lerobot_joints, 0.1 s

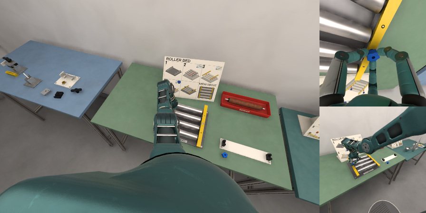R joints -21 43 41 -23 -95 -64, 562 173 84, 3 24 -97, 8 97 24, 25, tips 0 -20 151, 18 10 152, -19 11 152. Torso joints 828. Base. Camera 97 26 861, 52 21 -83, 37 -93 0
{"j1.pos": -21.1, "j2.pos": 43.1, "j3.pos": 40.9, "j4.pos": -23.3, "j5.pos": -95.3, "j6.pos": -63.8, "grip.pos": 17, "thumb_x.pos": 0.0, "thumb_y.pos": -19.7, "thumb_z.pos": 150.9, "index_x.pos": 17.9, "index_y.pos": 10.3, "index_z.pos": 151.9, "middle_x.pos": -18.5, "middle_y.pos": 10.7, "middle_z.pos": 151.8, "t1.pos": 828.4, "forward.pos": 0.0, "left.pos": 0.0, "turn_left.pos": 0.0}

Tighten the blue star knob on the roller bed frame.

{"j1.pos": -20.6, "j2.pos": 44.7, "j3.pos": 38.1, "j4.pos": -14.9, "j5.pos": -103.6, "j6.pos": -36.4, "grip.pos": 17, "thumb_x.pos": 0.0, "thumb_y.pos": 11.9, "thumb_z.pos": 130.2, "index_x.pos": -23.2, "index_y.pos": -12.7, "index_z.pos": 114.9, "middle_x.pos": 22.4, "middle_y.pos": -12.2, "middle_z.pos": 115.9, "t1.pos": 828.5, "forward.pos": 0.1, "left.pos": 0.0, "turn_left.pos": 0.0}
